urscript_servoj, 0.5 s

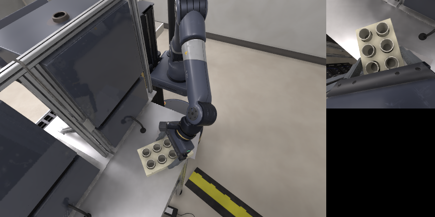R joints 59 38 75 -38 60 87, 234 -529 80, -37 -44 -82, -78 63 2, 102. Torso joints 541. Camera 359 -706 689, -30 47 -83, 89 46 -6
servoj([1.0362, 0.6681, 1.3026, -0.6647, 1.0531, 1.5097])
rq_move(18)
set_torso([0.541])

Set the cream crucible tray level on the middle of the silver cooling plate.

servoj([0.9273, 0.5417, 1.5988, -0.7257, 0.9881, 1.7237])
rq_move(41)
